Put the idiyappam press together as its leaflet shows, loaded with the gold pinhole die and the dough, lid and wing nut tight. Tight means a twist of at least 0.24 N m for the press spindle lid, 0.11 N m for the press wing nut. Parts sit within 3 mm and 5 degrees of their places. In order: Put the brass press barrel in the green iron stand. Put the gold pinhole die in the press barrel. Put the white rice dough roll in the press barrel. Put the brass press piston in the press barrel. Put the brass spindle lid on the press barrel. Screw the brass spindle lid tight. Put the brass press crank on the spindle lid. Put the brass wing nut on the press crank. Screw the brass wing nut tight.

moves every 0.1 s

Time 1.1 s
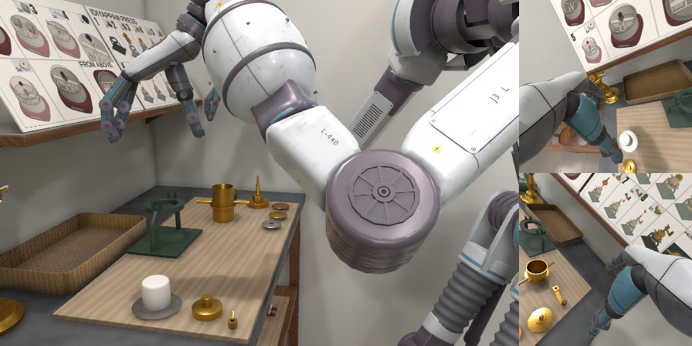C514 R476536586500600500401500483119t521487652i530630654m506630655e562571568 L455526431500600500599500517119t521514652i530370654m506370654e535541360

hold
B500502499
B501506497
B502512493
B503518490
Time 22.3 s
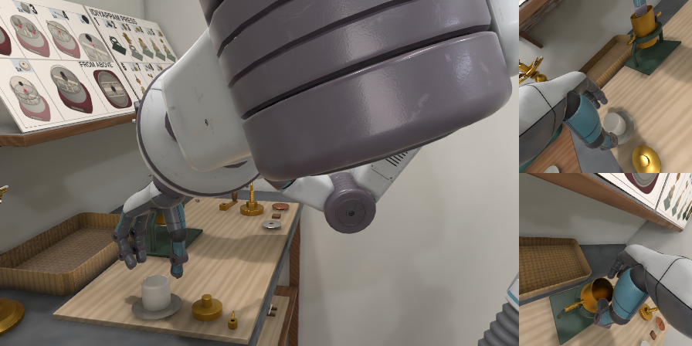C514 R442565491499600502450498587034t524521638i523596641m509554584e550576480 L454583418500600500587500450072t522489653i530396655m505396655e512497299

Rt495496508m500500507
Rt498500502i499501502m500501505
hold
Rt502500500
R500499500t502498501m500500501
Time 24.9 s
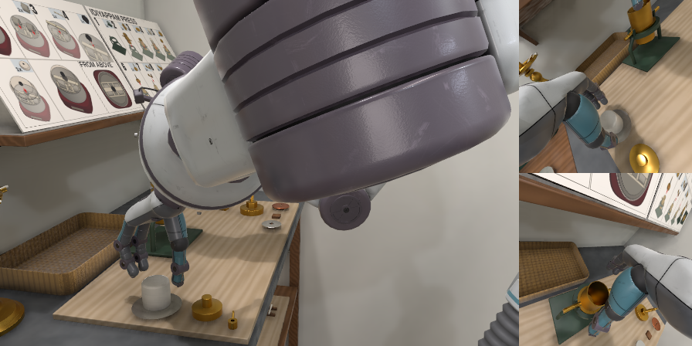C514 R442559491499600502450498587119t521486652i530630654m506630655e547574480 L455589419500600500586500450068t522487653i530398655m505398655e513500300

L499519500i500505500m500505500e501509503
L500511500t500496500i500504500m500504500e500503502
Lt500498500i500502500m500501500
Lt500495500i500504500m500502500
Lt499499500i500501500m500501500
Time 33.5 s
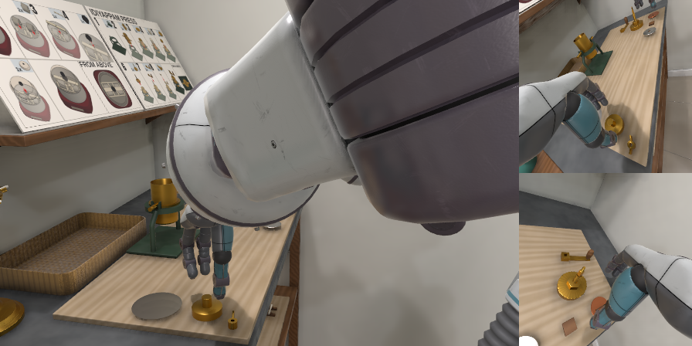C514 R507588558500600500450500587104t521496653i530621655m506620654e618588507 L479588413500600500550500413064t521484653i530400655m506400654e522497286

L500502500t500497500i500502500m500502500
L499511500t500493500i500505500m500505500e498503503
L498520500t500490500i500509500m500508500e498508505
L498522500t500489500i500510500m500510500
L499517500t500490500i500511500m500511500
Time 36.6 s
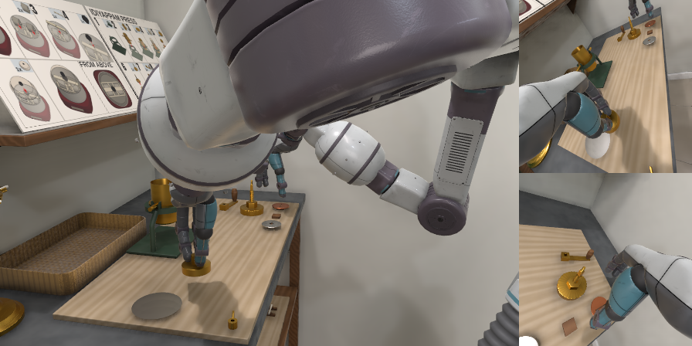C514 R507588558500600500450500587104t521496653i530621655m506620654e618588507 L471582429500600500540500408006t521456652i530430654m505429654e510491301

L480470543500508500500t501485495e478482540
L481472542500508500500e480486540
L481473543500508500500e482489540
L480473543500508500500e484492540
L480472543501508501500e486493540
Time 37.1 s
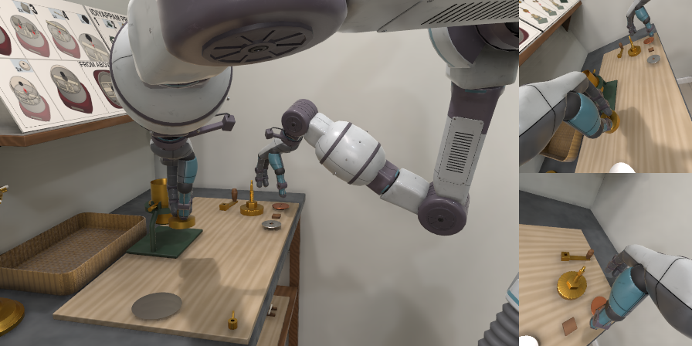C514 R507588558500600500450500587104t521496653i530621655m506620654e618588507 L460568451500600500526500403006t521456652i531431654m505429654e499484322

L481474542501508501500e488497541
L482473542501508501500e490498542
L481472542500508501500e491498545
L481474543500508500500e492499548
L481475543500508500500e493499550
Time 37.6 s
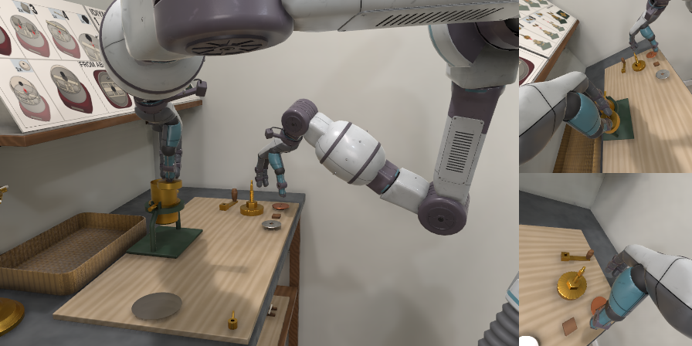C514 R507588557500600500450500587104t521496653i530621655m506620654e618588507 L450554473500600500511500401006t521456652i531431654m505429654e494483345

L481476542500508501500e496499551
L483489537500507501500e499504547
L487503529501506501500e500510540
L493516516e500513524
L496517506
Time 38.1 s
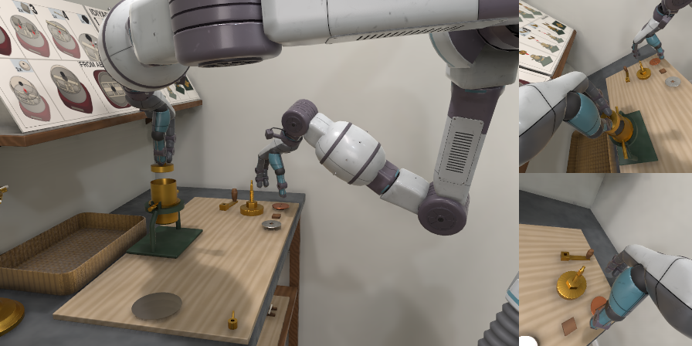C514 R507588558500600500450500587104t521496653i530621655m506620654e619588507 L442551490500600500499500400005t521456652i531431654m505429654e493486366

L499511499
hold
hold
hold
L500501500
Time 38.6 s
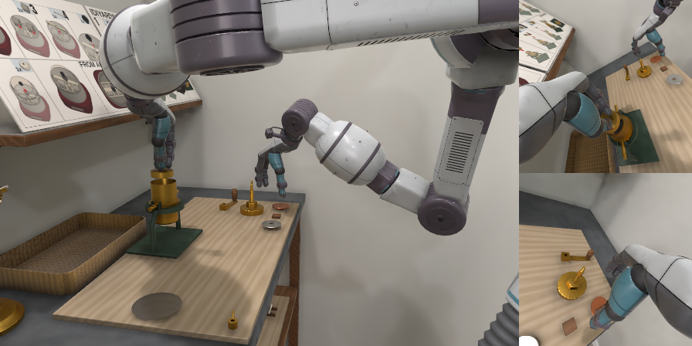C514 R507588558500600500450500587104t521496653i530621655m506620654e618588507 L442554490500600501500501400005t521456652i531431654m505429654e493488366

L500503500
L500504500
L501505501
L501505501
L501506501
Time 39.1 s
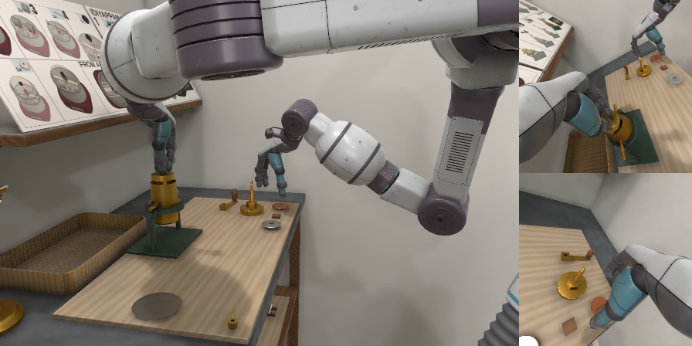C514 R507588558500600500450500587104t521496653i530621655m506620654e618588507 L442556490500600501500501400005t521456652i531431654m505429654e493489366

L500506500
L501505500
L501505500
L500505500
L500506500499500499500t502485495m501507497
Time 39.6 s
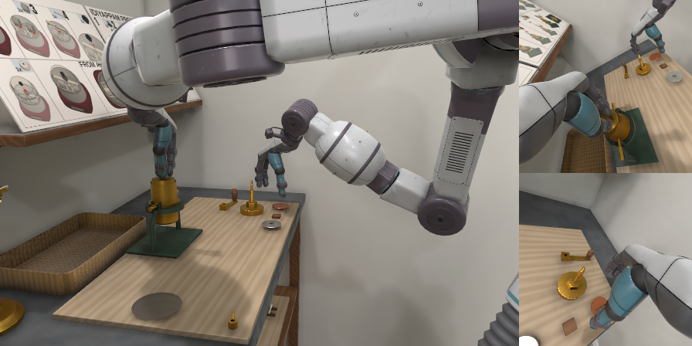C514 R507588558500600500450500587104t521496653i530621655m506620654e618588507 L442559490499600501500501400005t521456652i531431654m505429654e493491367

L500506500
L501506501500500500500
L500504500
hold
hold
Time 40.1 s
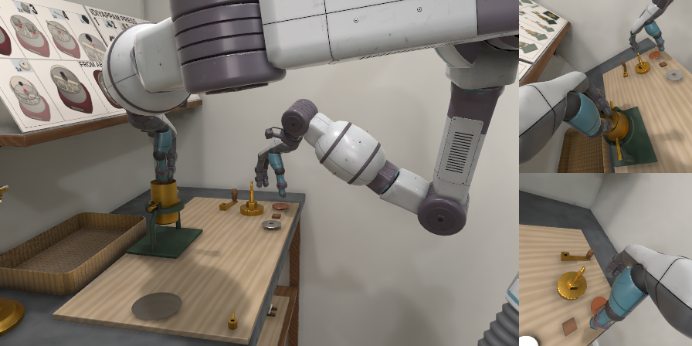C514 R507588558500600500450500587104t521496653i530621655m506620654e618588507 L442562490500600500500500400005t521456652i531431654m505429654e493492367

hold
hold
R497502498500494500500t500503500i500497500m500496500 Lt501492498i499504498m501504498
R493503496500488500500t500506500i500493500m500493500 Lt500501500i500501500m500501500
R490505494500481500500t500509500i500491500m500490500 Li500499500m500499500
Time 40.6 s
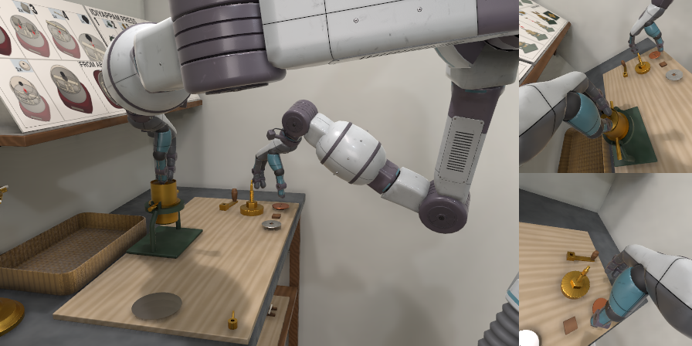C514 R505589556500600500440500580095t522500654i530615655m506615654e620587509 L442562490500600500500500400008t521458653i531430654m505428654e493492367

R488506493500477500500t500504500i500496500m500495500
R487507492500474500500t500504500i500495500m500495500 L501500500t500500499i500499500m500499500
R486506492500473501500t500499500i500499500m500499500e513487526 L501499500i500498500m500499500
R486506492499473501500t500503500i500497500m500499500e512486528 L500494500t500506500i500492500m500494500
R486506492499473501500t500500499i500499500m500499500 L500488500t500510501i499489500m500490500
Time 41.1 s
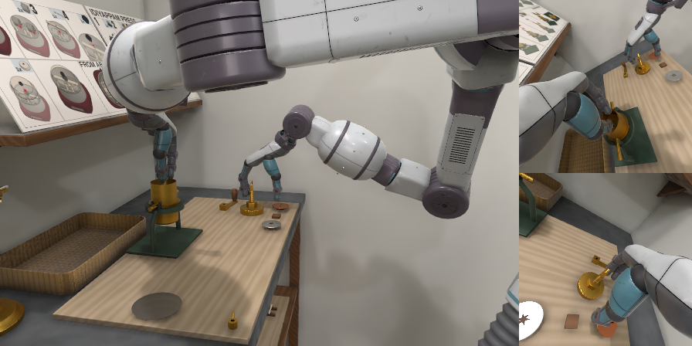C514 R498592552501600501411500545084t522505654i530610655m506610654e625581521 L442560490500600500500500400016t521461652i531425654m505424654e493492367

R486506492499473501500t500499500i500501500m500499500 L500489500i499490501m500491500e499491500
R488508493499474501500t500503500i500497500m500497500 Lt500504501e500494500
R489511494499479501500t500502500i500499500m500499500
R491515495499485501500t500504500i500498500 Li500499500
R494517496499492500500t500501500i500501500m500501500
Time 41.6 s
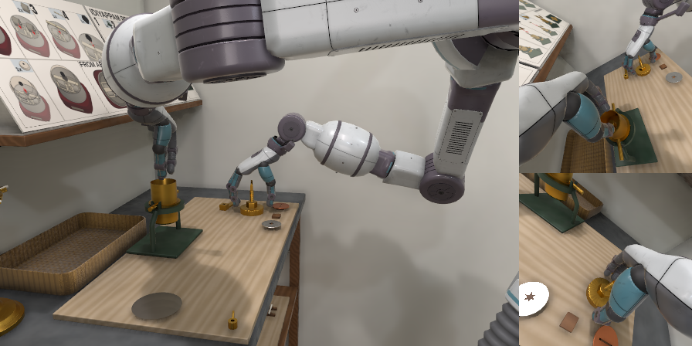C514 R493598549500600501400500509080t522508653i530608655m506608654e626575532 L442558490500600500500500400029t521467653i530417655m505417654e493490367

R498516498
R500510499t500499500 Lt500501500
R500504500
R500501500
hold
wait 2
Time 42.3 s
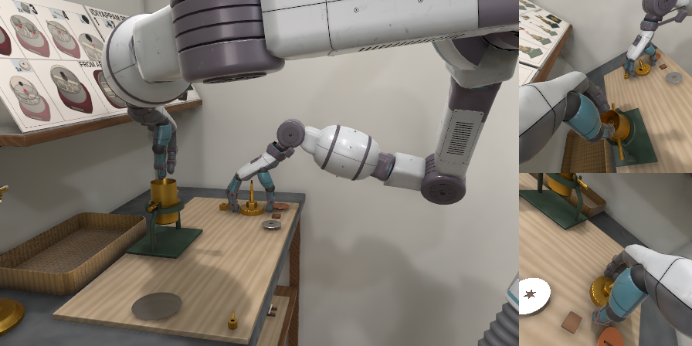C514 R493601548500600500400500509081t522507653i530609655m506609654e627575531 L442558490500600500500500400030t521468653i530417655m505417654e493490367

Rt500503500i500497500m500497500
Rt500507500i500493500m500493500
Rt500510500i500490500m500490500
Rt500511500i500490500m500488500
Rt500510500i500495500m500488500
Rt500504500i500497500m500499500
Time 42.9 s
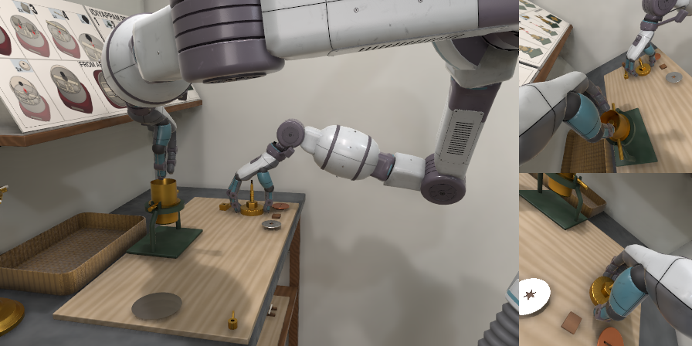C514 R492601548500600500400500509066t522514654i530600655m506600655e627575531 L442558490500600500500500400030t521468653i530417655m505417654e493490367

Rt500516498i500491499m500497499
Rt501527496i500484498m500494498
Rt501528495i500482497m500492498 L500498494500498500500
Rt502529495i500479497m501488498 L500495484500494500500
R500500500 L499490471500489500500
R500499500 L498485460500485500500e498476453
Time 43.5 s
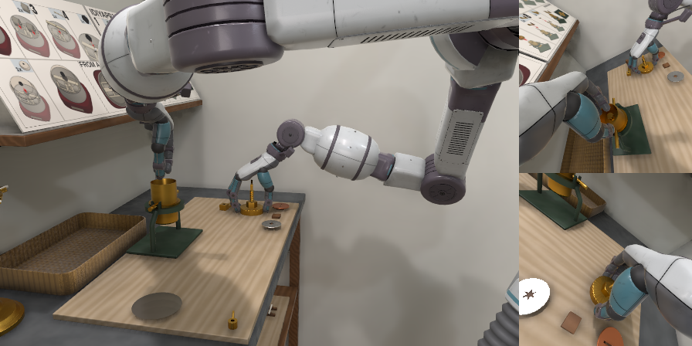C514 R492601549500600500400500509063t522517653i530600655m506601654e627575531 L442556482500600500511500401030t521468653i530417655m505417654e493487359

R500493500500499500500 L498482453500482500500e501469447
R500482499500498500500 L499482449500480500500e504468446
R496471497500496500500 L500482449500480499500e508468448
R491465490500493500500 L500483448500480499500e510470451
R483465482500487500500 L499482448500480499500e513471453
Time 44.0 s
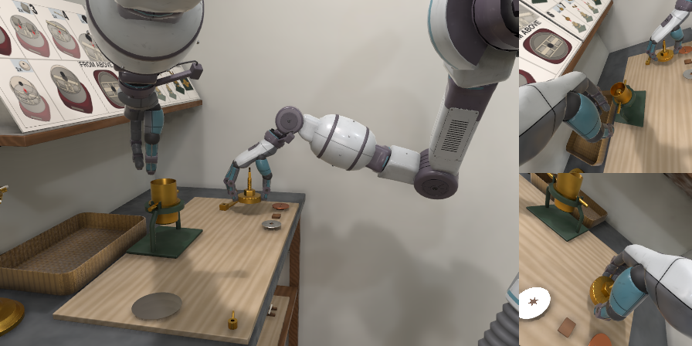C514 R490590546499600500400499501063t522516653i531599655m506600654e624572536 L442546456499600500545500411030t521468653i530417655m505417654e496470332

R477470473500481499500 L499482448500479499500
R471472468500478499500e462486521 L500482448500479500500
R469474465500478500500 L501484449499480500500
R467473464499478500500 L500484451499481499500e518484463
R467472465499478500500 L499483454499482499500e517485468
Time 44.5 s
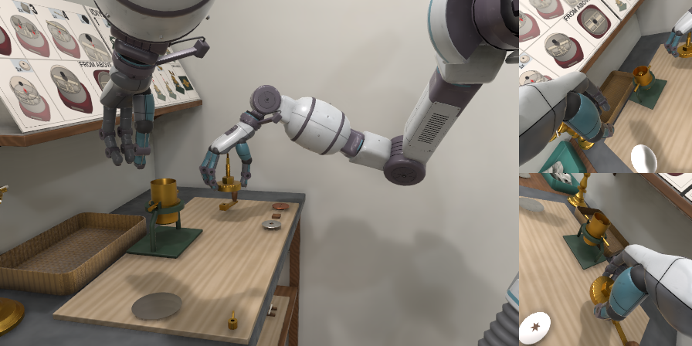C514 R475576528500600501407500463063t522516653i531599655m506600654e604565545 L443537430500600501574500433030t521468653i530417655m505417654e505460309

R467472466499478500500 L499486462499484500500e515488474
R468474465499478500500 L500491471499488500500e511493481
R466472465499478500500 L500493482500493500500e507494490
R467473464499478500500 Le503498496
R467472464499478500500
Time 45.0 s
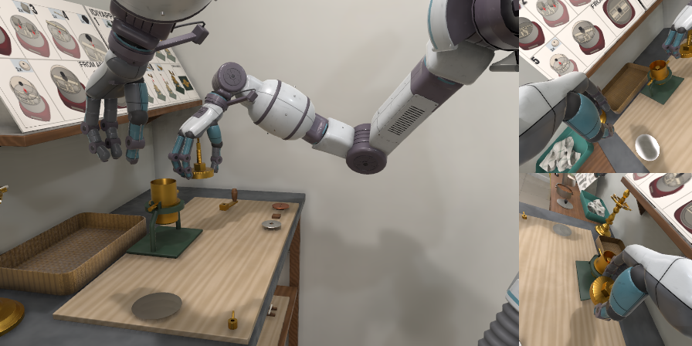C514 R459562510500600501429501430063t522516653i531599655m506600654e577557547 L443533419500600501583501444030t521468653i530417655m505417654e511456300

R468472465499478500500
R468473466499478500500e443484482
R468474466500478501500
R472485470500481501500 L500500499
R478500477500487500500
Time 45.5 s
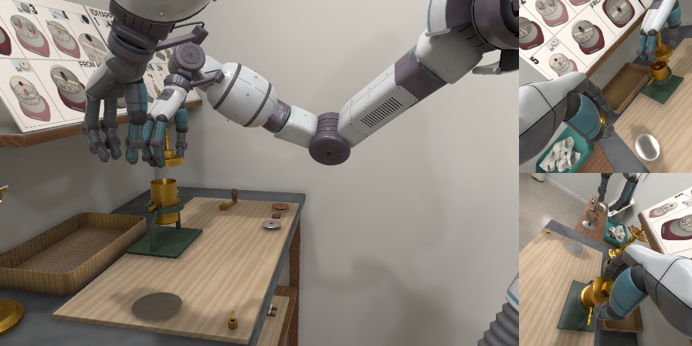C514 R443551493500600501459501409063t522516653i531599655m506600654e549548538 L443533419500600500583500444030t521468653i530417655m505417654e511456300

R487514486499493500500
R495519494
R500515499
R501508500
hold
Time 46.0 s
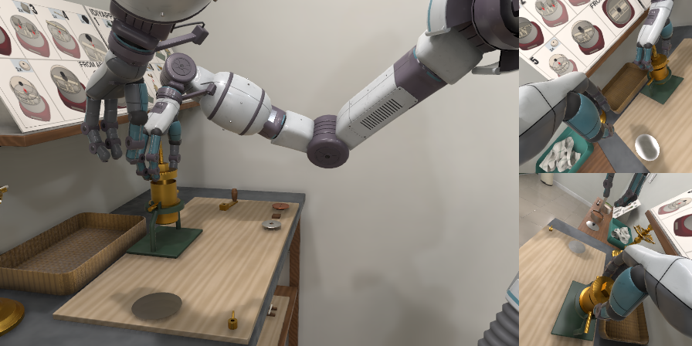C514 R441558491500600500463500407063t522516653i531599655m506600654e547549534 L443533419500600500583500444030t521468653i530417655m505417654e511456300

hold
hold
hold
Rt503529495i498480497
R501501500500499500500
R502504500
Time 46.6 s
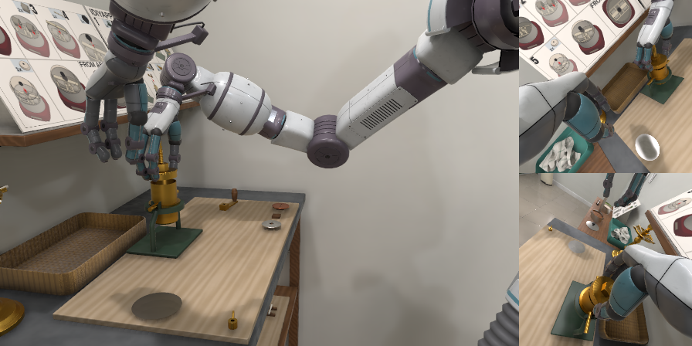C514 R441559490500600500463500407063t523516653i530599655m506600654e547549534 L443533419500600500583500444030t521468653i530417655m505417654e511456300

R502506500 L500500500
R502505500
R501505500
R500505500
R500505500
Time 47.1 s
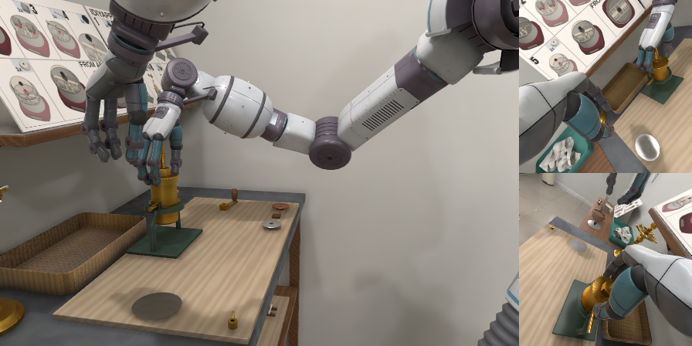C514 R442562490500600500464500407063t523516653i530599655m506600654e548551534 L443533419500600500583500444030t521468653i530417655m505417654e511456300

R500506500
R500505500
hold
hold
hold
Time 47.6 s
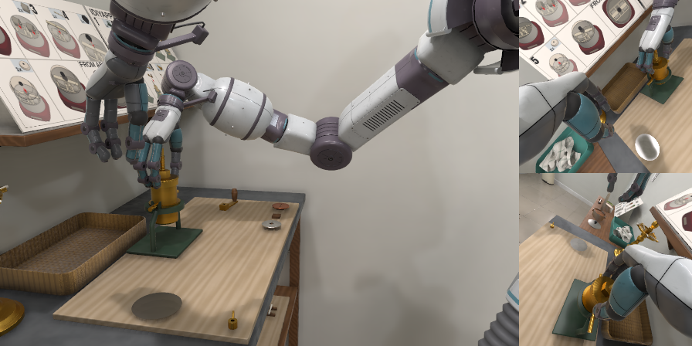C514 R442563490500600500464500407063t523516653i529599655m506600654e548551534 L443533419500600500583500444030t521468653i530417655m505417654e511456300

R500502500500509500500
R500502499500520500500t501530495
R501502499500532500500e522518498
R500503499500542500500
R500503499500550500500
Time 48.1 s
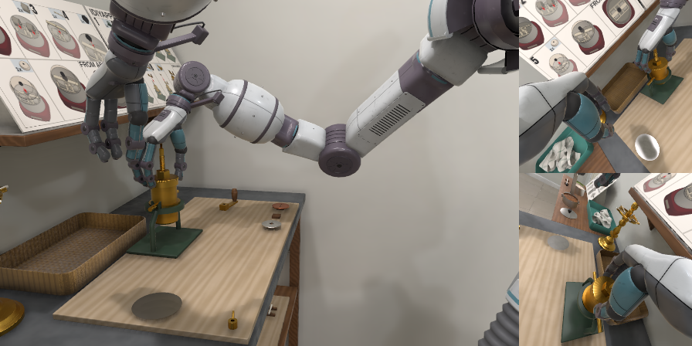C514 R442563490500600500429501429063t522516653i530599655m506600654e555557533 L443533419500600500583500444030t521468653i530417655m505417654e511456300

R499503499500554500500e519526481
R499503500500555501500
R499503500501556501500
R499503500501556500500
R499503500501556500500
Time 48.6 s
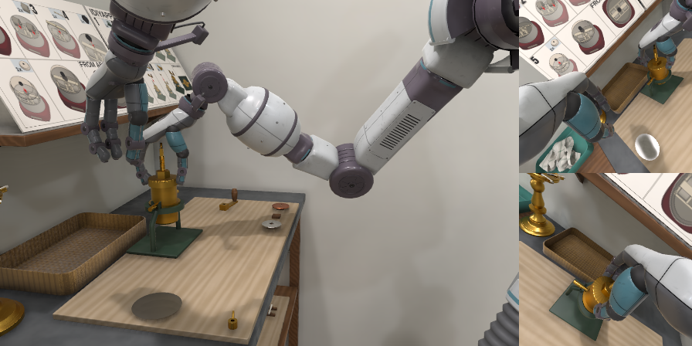C514 R441563490500600499402500519063t522516653i530599655m506600654e559568519 L443534419500600500583500444030t521468653i530417655m505417654e511456300

R499503500502556500500
R499503500502554499500
R499503500502541499500
R500502500502527499500
R500502500502520499500e489503469
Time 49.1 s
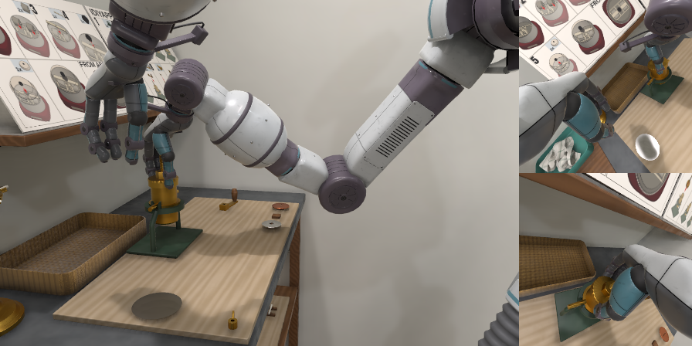C514 R441563490499600500445500583063t522516653i530599655m506600654e548570499 L443534419500600500583500444030t521468653i530417655m505417654e511456300

R500502501501518500500e490509445
R500502500501518499500e492508435
R500502500501519499500e490502436
R500502500501520499500e490497443
R501502500501514500500e493497462
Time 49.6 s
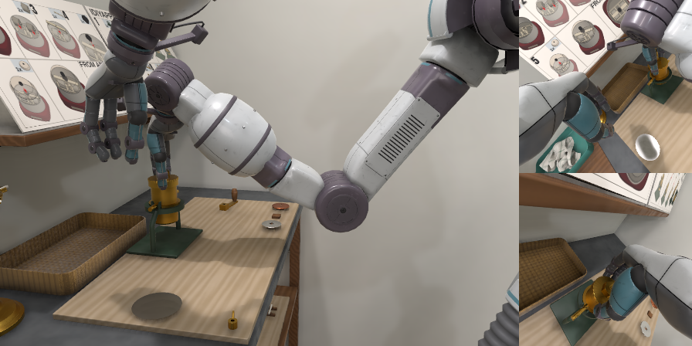C514 R440563490500600499475501597063t522516653i530599655m506600654e543572470 L443534419500600500583500444030t521468653i530417655m505417654e511456300

hold
hold
hold
Rt500524496i500485498m501491498
Rt500509499i500494499m500497499
Rt500499500i499500500m500501500
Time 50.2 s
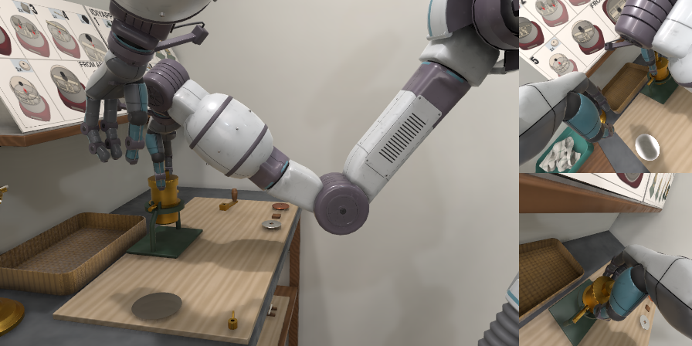C514 R440563490500600500479500598064t522516653i530600654m506601654e542572466 L443533419500600500583500444030t521468653i530417655m505417654e511456300

R501502500500499499500i499500500
R501502500500493499500t500499500i500501500
R500502499500485500500m500501500
R501501499500474500500t500498500i500502500m500503500
R501500499500465500500t499494500i500505500m500507500
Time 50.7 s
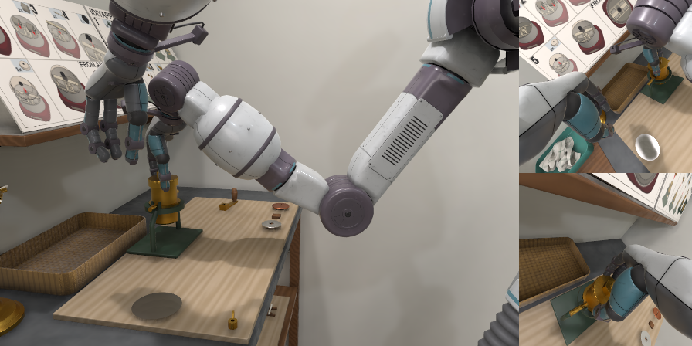C514 R441564490501600501454500589070t522513653i530603654m506604654e546574470 L443533419500600500583500444030t521468653i530417655m505417654e511456300

R501500500499456500500t499492500i500508500m500508500
R501500500499449501500t499495500i500506500m500504500e525511541
R502500500499445501500i500502500
R502500501498444500500
R502499501497444500500
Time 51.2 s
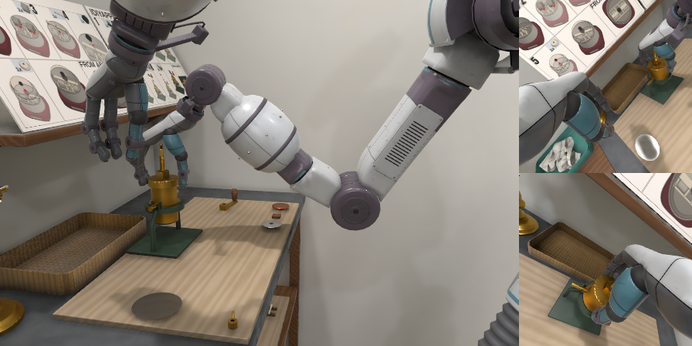C514 R441564490501600502401501516082t521507653i530609655m506609654e556578490 L443533419500600500583501444030t521468653i530417655m505417654e511457300

R502500501497444500500
R502500501497444500500
R501498502497444500500e489478538
R501499503497447500500
R500499503497452500500
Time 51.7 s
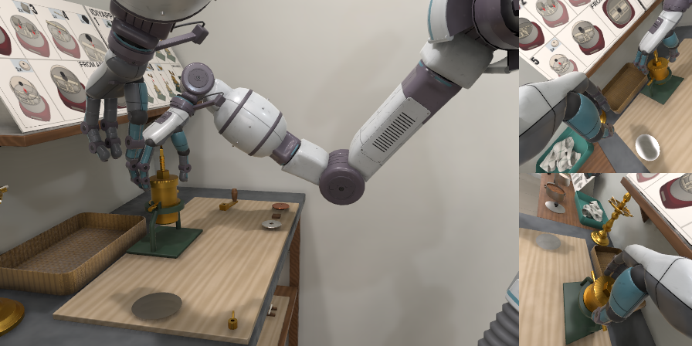C514 R442564490500600502431501427082t521507653i530609655m506609654e553569511 L443533419500600500583500444030t521468653i530417655m505417654e511456300

R500500502498460499500
R500499501498469499500e483476524
R500499501499482499500
R500499502
R500498500499499500500
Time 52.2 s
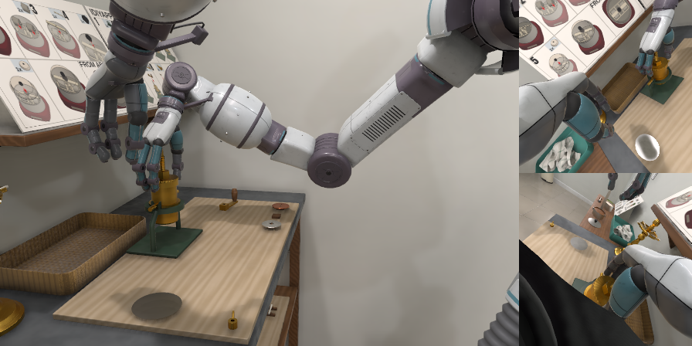C514 R442564491500600501463501407082t521507653i530609655m506609654e546560520 L443533419500600500583500444030t521468653i530417655m505417654e511457300

R500499500
Rt500502500i500498500m500498500
Rt500505500i500494500m500495500
Rt500508500i500491500m500492500
Rt500510500i500490500m500490500
Rt500511500i500490500m500489500
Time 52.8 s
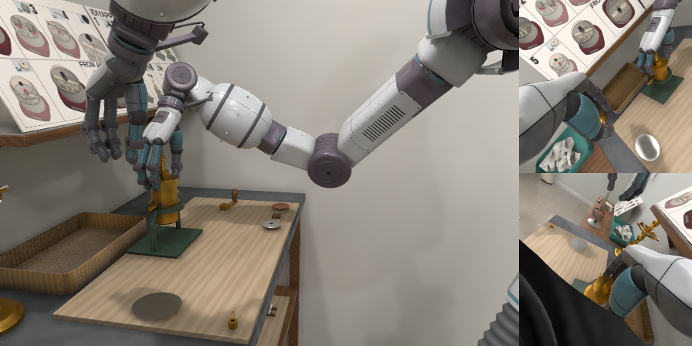C514 R442564490500600500463500407067t521514653i530602655m506602655e546560520 L443533419500600500583500444030t521468653i530417655m505417654e511457300

Rt500499500i500499500m501500500
Rt501509499i500494499m500498499
Rt501521497i500488498m500495498
R500500500500502500500t502529496i500482498m500491498
R500500500500509500500t502527496
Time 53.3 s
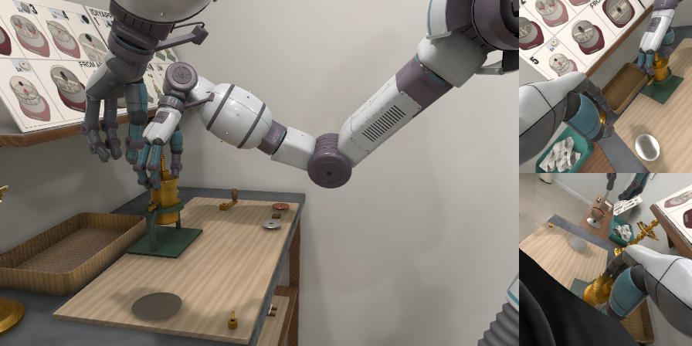C514 R442564490500600500461500408064t521516653i530600654m506600654e546560520 L443533419500600500583500444030t521468653i530417655m505417654e511457300

R500500499500519500500t502529495i499479497m500488498
R500500499500532500500
R500500498500542500500i499480497
R499500498501549501500e523525479
R499500499501553501500
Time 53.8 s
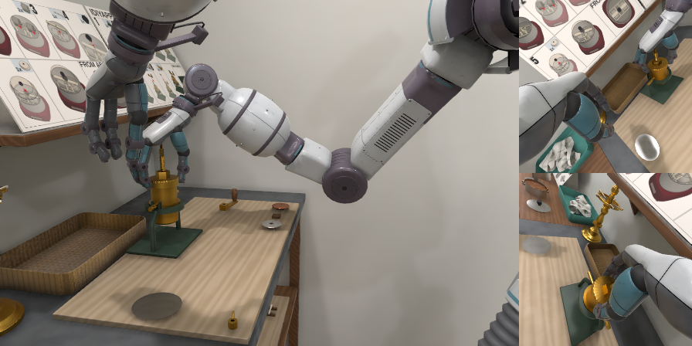C514 R442564490501600500412500453063t521516653i530599654m505600654e555569515 L443533419500600500583500444030t521468653i530417655m505417654e511457300

R499501499501555501500
R499501499501556500500e503518459
R499501500502556500500
R499501500502555500500
R499501500502555500500
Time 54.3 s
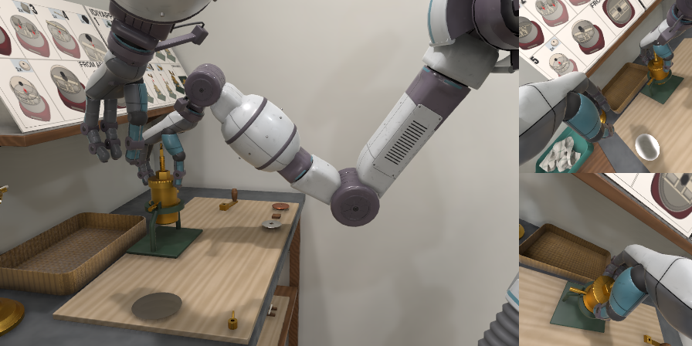C514 R441564490500600499412500548063t522516653i531599654m505600654e557577494 L443534419500600500583500444030t521468653i530417655m505417654e511456300

R499501500502555499500
R499501501502552499500
R499501500502546499500
R499500500501536499500e477488467
R500500500501525498500e483490463
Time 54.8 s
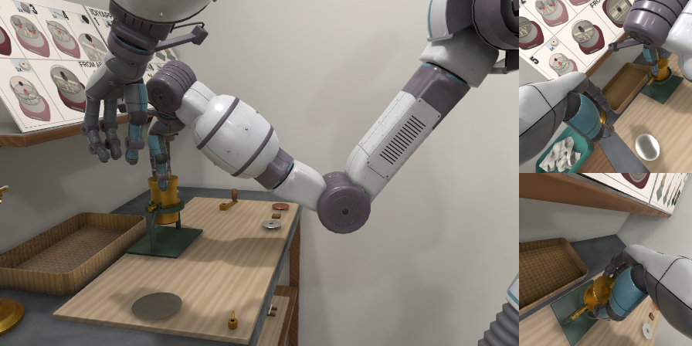C514 R440564490499600499473501596063t522516653i530599654m505599654e545573473 L443534419500600500583500444030t521468653i530417655m505417654e511456300

R500501500501513498500
R500501499501505499500
hold
hold
R501500500t500522497i499485498m501492499
Rt500508500i500495500m500497500
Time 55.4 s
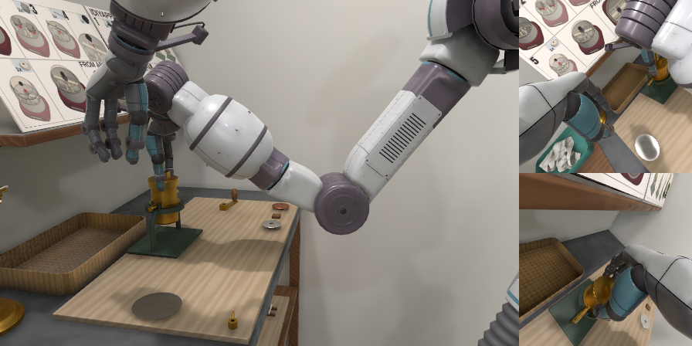C514 R440564490500600500480500598063t522516653i531599654m505599654e543572466 L443534419500600500583500444030t521468653i530417655m505417654e511456300

Rt500499500i500501500m500501500
R500500499500499500500
R500500499500493500500i500501500m500501500
R500500499500485500500t500499500
R501501499500476500500t500497500i500502500m500503500
